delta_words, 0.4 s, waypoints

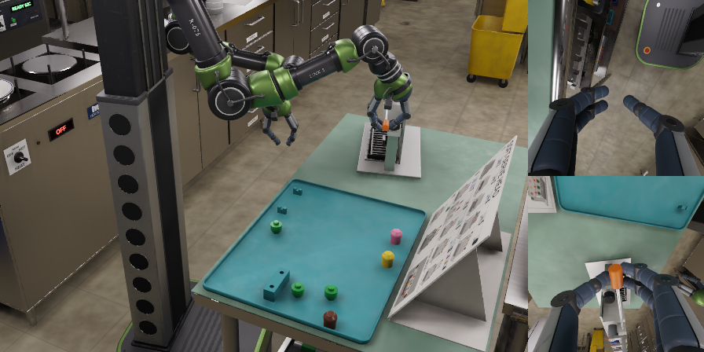R 310 660 1360, -1 97 23, -98 -5 21, 11, tips 0 -14 144, 12 13 146, -12 15 146. L 60 862 1663, 19 98 -4, -96 19 20, 20, tips 0 19 145, 12 -18 147, -12 -18 147. Base. Camera 1772, 0 51 86, 100 0 0

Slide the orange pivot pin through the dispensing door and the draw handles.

R right 2 down 1 away 12 close 11t500520491i500484493m500484493 L right 0 tipaway 0 open 1t500500500i500500500m500500500 B500500500
